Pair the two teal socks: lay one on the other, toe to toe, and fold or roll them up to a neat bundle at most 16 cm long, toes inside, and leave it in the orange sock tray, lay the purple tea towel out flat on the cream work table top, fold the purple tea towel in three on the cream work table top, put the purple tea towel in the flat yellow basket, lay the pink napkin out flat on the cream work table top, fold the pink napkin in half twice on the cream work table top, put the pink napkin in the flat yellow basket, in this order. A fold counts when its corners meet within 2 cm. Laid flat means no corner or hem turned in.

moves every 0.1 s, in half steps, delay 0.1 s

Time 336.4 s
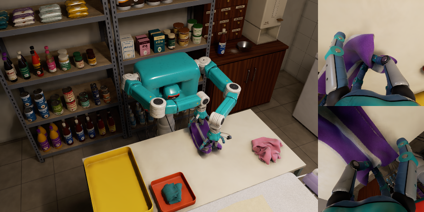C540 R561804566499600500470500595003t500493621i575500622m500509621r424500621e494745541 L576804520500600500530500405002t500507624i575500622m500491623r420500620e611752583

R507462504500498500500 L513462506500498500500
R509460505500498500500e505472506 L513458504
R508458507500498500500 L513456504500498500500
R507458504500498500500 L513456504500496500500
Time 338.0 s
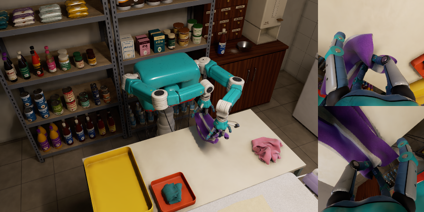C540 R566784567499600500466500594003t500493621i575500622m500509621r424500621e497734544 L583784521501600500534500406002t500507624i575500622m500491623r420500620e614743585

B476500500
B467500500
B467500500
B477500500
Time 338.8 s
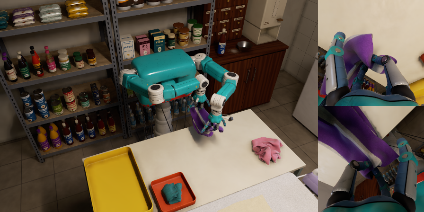C540 R560784580499600500466500594003t500493621i575500622m500509621r424500621e492735558 L577785534500600500534500406002t500507624i575500622m500491623r420500620e609743598

B500499474
L498496501 B501498467
B501497462
R498498500 L498498500 B500496457
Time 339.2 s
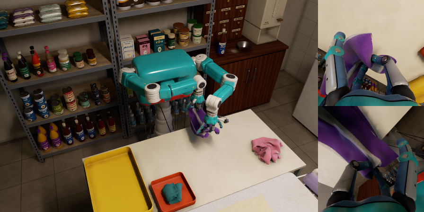C540 R555784578499600500473500596003t500493621i575500622m500509621r424500621e486734559 L569784530501600500527500404002t500507624i575500622m500491623r420500620e606743591

B500494453
B500493448
B500491443
B501489438
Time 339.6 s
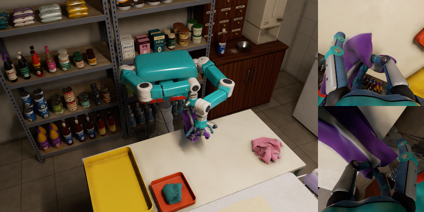C540 R546784571499600500487500599003t500493621i575500622m500509621r424500621e474735563 L553784522501600500513500401002t500507624i575500622m500491623r419500620e597743578

L498496500 B501487434
R498496500 L498496500 B501484433
B501482428
L498496502 B503479424
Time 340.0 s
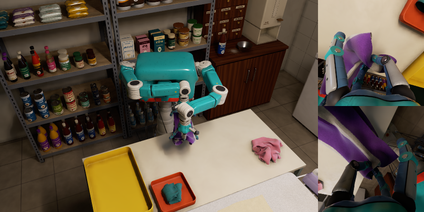C540 R531784564499600500507500600003t500493621i575500622m500509621r424500621e459735570 L528784515501600500493500400002t500507624i575500622m500491623r419500620e583743561

B504476421
R498498499 L496498499 B504474425
B504471429
B505468427
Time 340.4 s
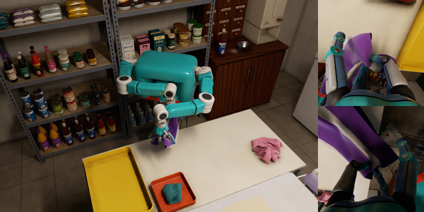C540 R510784559499600501531500595002t500493621i575500622m500509621r424500621e443735583 L495784513501600500468500405002t500507624i575500622m500492623r419500620e559742543

B508468422
B508469420
B509469421
Rt500508496 B508467429
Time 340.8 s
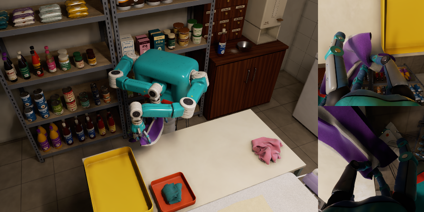C540 R487784561499600501554500584002t500493621i575500622m500509621r424500621e428735601 L461784519501600500446500416002t500507624i575500622m500492623r419500620e531743533

B505466436
B503463442
B502459448
B501456451
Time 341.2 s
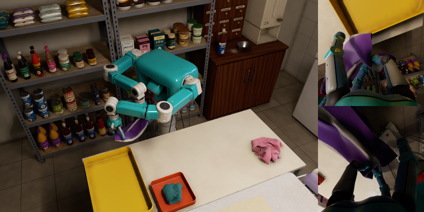C540 R464784565499600501574500567002t500494621i575500622m500509621r424500621e417735619 L428784532500600500426500433002t500507624i575500622m500492623r419500620e499742527

B500454454
B499451458
B499448463
B499446467
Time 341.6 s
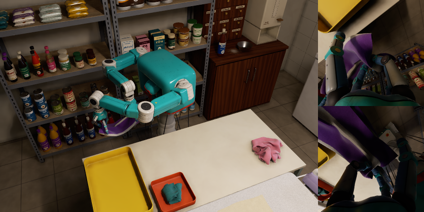C540 R448784572500600501586500551001t500494621i575500622m500509621r424500621e413735634 L406784547500600500414500449001t500507624i575500622m500492623r419500620e474742527

B498443472
B498441478
B498439482
L504496501 B497437488
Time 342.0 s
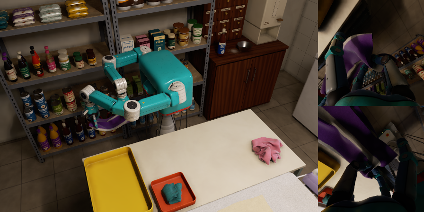C540 R436784580500600501593500536001t500494621i575500622m500509621r424500621e411735648 L390784562500600499407500464001t500507624i575500622m500492623r419500620e452742532

B496436495
B496436490
B495437477
B497436480
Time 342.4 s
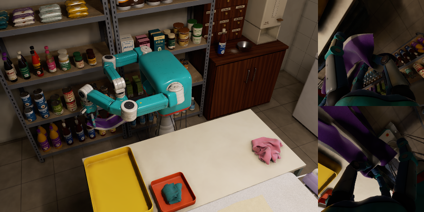C540 R435784581499600501594500534001t500494621i575500622m500509621r424500621e412734649 L389784564500600500406500466001t500507624i575500622m500492623r419500620e452742532

B500436486
B508435502
B518434521
L501496494 B527434523
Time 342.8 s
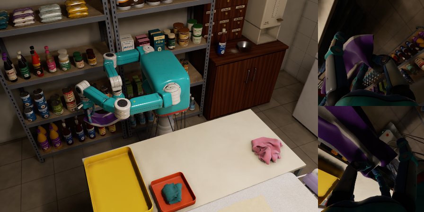C540 R428784585500600501596500528001t500494621i575500622m500509621r424500621e408735653 L381784571500600499404500472001t500507624i575500622m500492622r419500620e441743534

B537435523
L498498500 B545436523
R500498500 B553437523
B560438523
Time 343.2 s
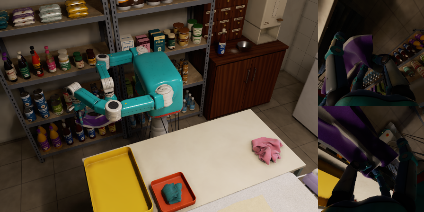C540 R413784579500600501596500528001t500494621i575500622m500509621r424500621e391735648 L366784565500600499404500472001t500507624i575500622m500492622r419500620e424743528

R500496500 B566439523
B570440523
R500496498500498500500 B572441523
B573443523
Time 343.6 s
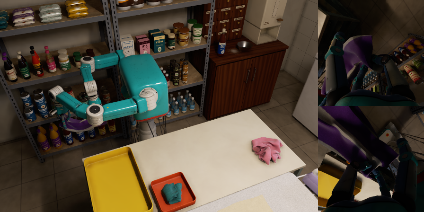C540 R390784572500600501596500528001t500494621i575500622m500509621r424500621e371734642 L343784558500600499404500472001t500507624i575500622m500492622r418500620e405742522

B572444523
B570445523
B566446523
B561447523
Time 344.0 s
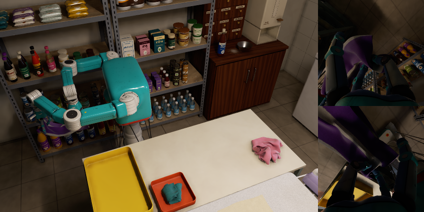C540 R362784563500600501596500529001t500494621i575500622m500509621r424500621e343734633 L314784549500600500404500472001t500507624i575500622m500492622r418500620e376742513

B555448524
B548449524
B540449524
B531450524
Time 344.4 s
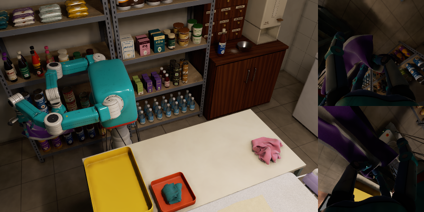C540 R338784556500600501596500529001t500494621i575500622m500509621r424500621e318734625 L291784542500600500404500472001t500507624i575500622m500492622r418500620e351742506

B521450524
B512450524
hold
R504498501
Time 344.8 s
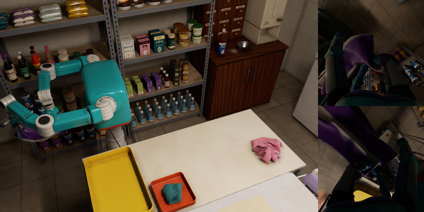C540 R332784553500600501595500530001t500494621i575500622m500509621r424500621e313734621 L285784539500600499404500471001t500507624i575500622m500492622r418500619e350742503

hold
hold
hold
hold
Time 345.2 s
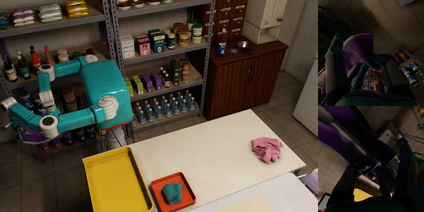C540 R334784552500600501595500532001t500494621i575500622m500509621r424500621e313735621 L287784536500600499405500469001t500507624i575500622m500492623r418500619e350742502

hold
hold
hold
B500500500
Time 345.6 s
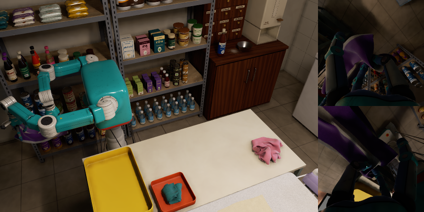C540 R334784552500600501595500532001t500494621i575500622m500509621r424500621e313735620 L287784536500600499405500469001t500507624i575500622m500492623r418500619e350742502

hold
R501496502 L502496507
hold
hold
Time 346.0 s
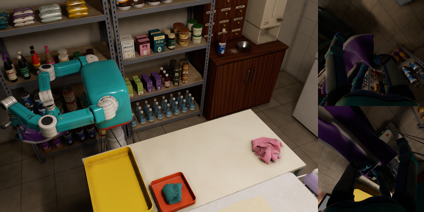C540 R334784552500600501595500532001t500494621i575500622m500509621r424500621e313735620 L287784536500600499405500469001t500507624i575500622m500492622r418500619e350742503

hold
hold
hold
hold
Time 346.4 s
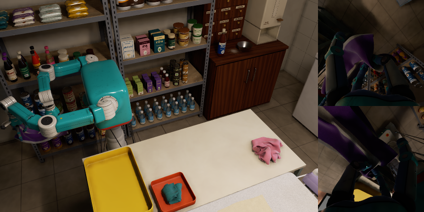C540 R334784552500600501595500532001t500494621i575500622m500509621r424500621e313735620 L287784536500600499405500469001t500507624i575500622m500492623r418500619e350742503

hold
L504496499 B501500498
B507500497
B518500496
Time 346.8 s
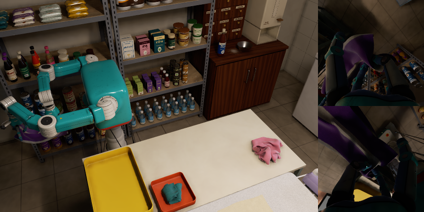C540 R334784552500600501595500532001t500494621i575500622m500509621r424500621e312735620 L287784536500600499405500469001t500507624i575500622m500492623r417500619e350742502

B529500497
B540500498
B549500497
B556499495
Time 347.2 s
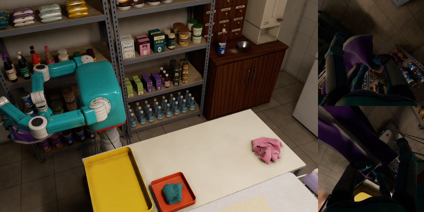C540 R321784550500600501596500529001t500494621i575500622m500509621r424500621e301735619 L273784535500600499404500471001t500507624i575500622m500492622r417500619e335743500

B561499493
B564499494
B565499495
B562498496
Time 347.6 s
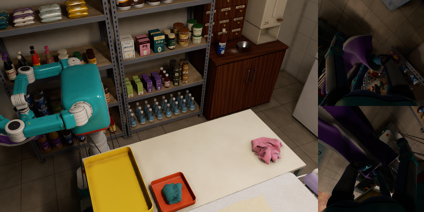C540 R294784545500600501597500526001t500494621i575500622m500509621r424500621e277734615 L246784532500600499403500475001t500507624i575500622m500492622r417500619e307742494

B557498498
B550498502
B541498505
L504496501 B531498506
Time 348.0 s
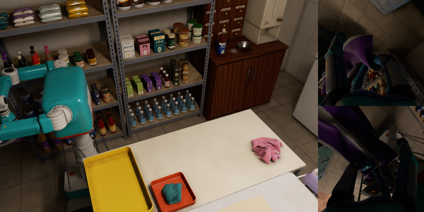C540 R266784541500600501598500521001t500494621i575500622m500509621r424500621e251734611 L217784530500600499402500479001t500507624i575500622m500492622r417500619e275742489

B519498509
hold
B501498511
B499499511
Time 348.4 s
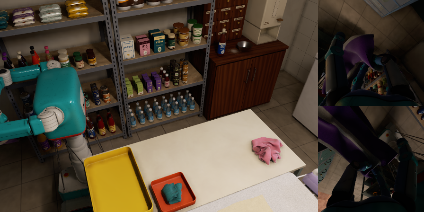C540 R260784539500600501597500523001t500494621i575500622m500509621r424500621e246734609 L211784527500600499402500478001t500507624i575500622m500492622r417500619e271742488

B498499516
B498500521
L504496499 B498500526
B497502532
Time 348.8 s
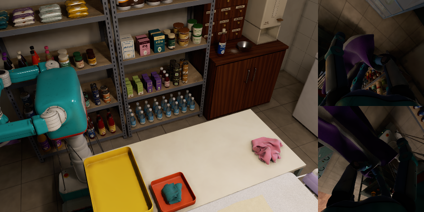C540 R263784535500600501596500528001t500494621i575500622m500509621r424500621e245734604 L216784521500600499404500473001t500507624i575500622m500492623r417500619e279742484

R502498499 B496503538
L502496499 B496504544
B496506550
B496507555
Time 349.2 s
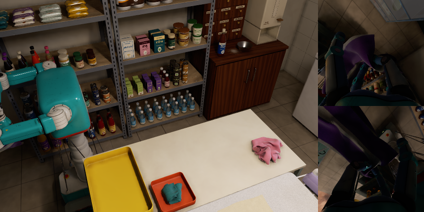C540 R270784529500600501593500538001t500494621i575500622m500509621r424500621e245735597 L224784511500600499407500463001t500507624i575500622m500492623r417500619e289742481

L500498500 B496509560
B496511566
R503496499 L503496499 B495513571
B495516575
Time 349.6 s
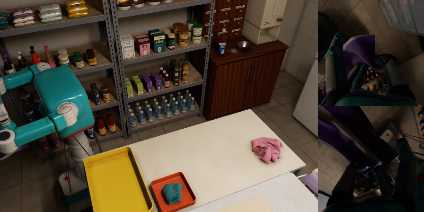C540 R281784521500600501585500552001t500494621i575500622m500509621r424500621e245735583 L239784495500600500414500448001t500507624i575500622m500492623r417500619e308743476

L502496501 B495518581
B495520585
B496523590
L503496500 B497525596
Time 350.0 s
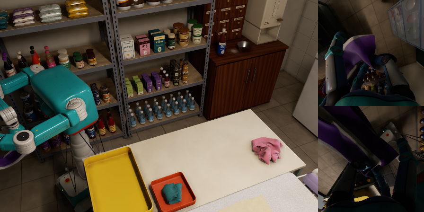C540 R299784513499600501571500570001t500494621i575500622m500509621r424500621e251735562 L264784478500600500428500430001t500507624i575500622m500492623r417500619e340743476

L503498497500498500500 B498528594
B499531591
R501496502 B499534587
Rt500508495 B498538578
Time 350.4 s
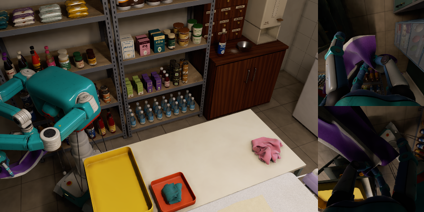C540 R322784507499600500548500588001t500494621i575500622m500509621r424500621e261735541 L299784463501600500452500412001t500507624i575500622m500492623r417500619e370743482

B497541578
B497543585
R504498500 B497546583
B497550573
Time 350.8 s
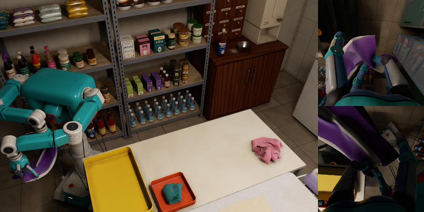C540 R339784507499600500528500596001t500494621i575500622m500509621r424500621e271735528 L326784459501600500472500404001t500507624i575500622m500492623r417500619e389743491

B497554563
B496556564
B496559567
B496561564
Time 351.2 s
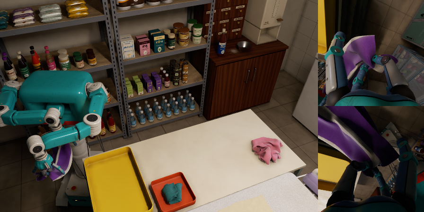C540 R360784510499600500502500600001t500494621i575500622m500509621r424500621e291735512 L359784460501600500498500400001t500507624i575500622m500492623r417500619e415743511

B497565554
B497568541
B496571536
B495573531
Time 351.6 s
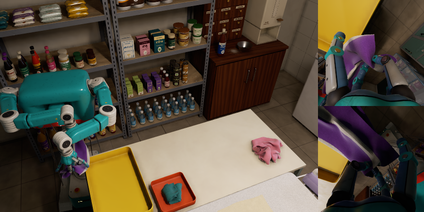C540 R375784515499600500482500598001t500494621i575500622m500509621r424500621e304735504 L384784466501600500518500402001t500507624i575500622m500492623r417500619e426743524

L498496502500502500500 B495575530
B494576537
L505496503 B495578530
B496581514
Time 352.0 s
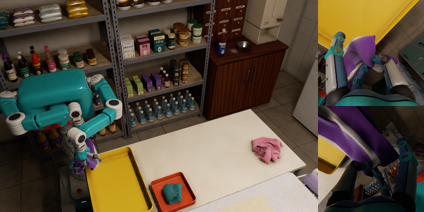C540 R384784521499600500468500595001t500494621i575500622m500509621r424500621e316735500 L400784474501600500531500405001t500507624i575500622m500492623r417500619e434742536

B495582506
L495494503 B495584501
B493581526
B495581534
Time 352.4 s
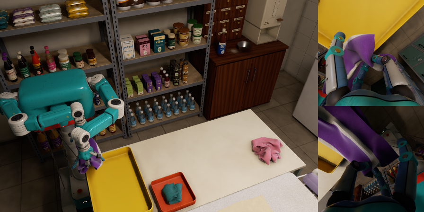C540 R384784521499600500468500595001t500494621i575500622m500509621r424500621e316735500 L400784474501600500531500405001t500507624i575500622m500492623r417500619e434742538

hold
hold
hold
R494496498 L492496499
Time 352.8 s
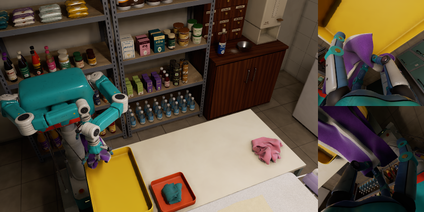C540 R392784526499600500459500591001t500494621i575500622m500509621r424500621e325735498 L412784481500600500540500409001t500507624i575500622m500492623r417500619e439742547

hold
hold
hold
hold
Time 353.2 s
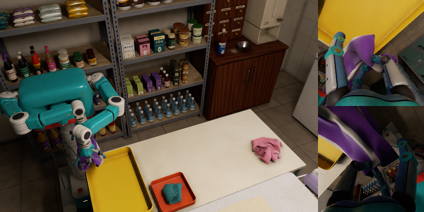C540 R389784526499600500462500592001t500494621i575500622m500509621r424500621e324735500 L408784480501600500537500407001t500507624i575500622m500492623r417500619e438742547

hold
hold
R496496505 L496494505 B499499507
R503498511500496500500 L511496512501496498500
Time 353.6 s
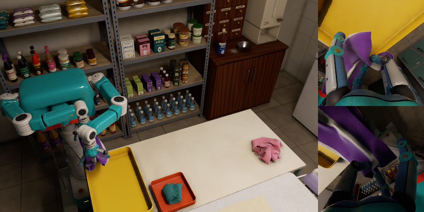C540 R386784522499600500466500594001t500494621i575500622m500509621r424500621e321735500 L402784476500600500532500405001t500507624i575500622m500492623r417500619e437742542

R524500522499492502500 L543500522499490502500
R507496503500498500500 L505498508499498502500
R482494487501504498500 L473492486501504498500
R485496490 L475494486501506498500
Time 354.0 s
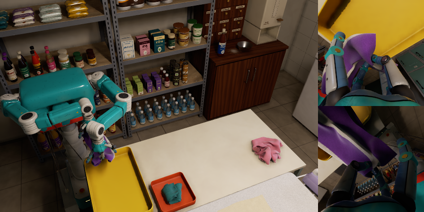C540 R393784528499600500457500590001t500494621i575500622m500509621r424500621e326735500 L414784483500600500543500410001t500507624i575500622m500492623r417500619e441743549

R495498496500504500500 L493498495
L496498499
hold
L497496501
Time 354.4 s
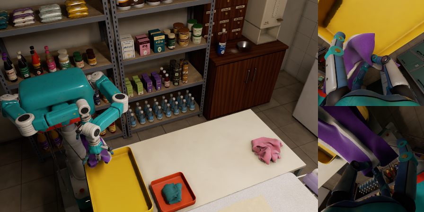C540 R392784527499600500459500591001t500494621i575500622m500509621r424500621e325735498 L412784482501600501541500409001t500507624i575500622m500492623r417500619e439742548

hold
hold
hold
hold
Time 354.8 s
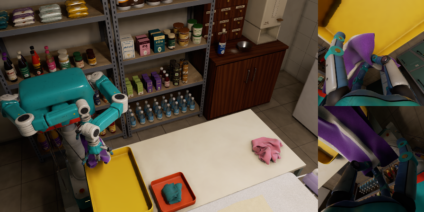C540 R391784526499600500459500591001t500494621i575500622m500509621r424500621e325735498 L412784481501600501541500409001t500507624i575500622m500492623r417500619e439742547

L501498503
hold
hold
hold
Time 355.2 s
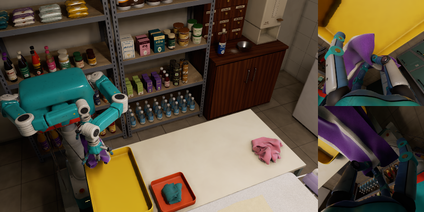C540 R391784526499600500459500591001t500494621i575500622m500509621r424500621e325735499 L412784481501600501541500409001t500507624i575500622m500492623r417500619e439742547

hold
hold
hold
hold
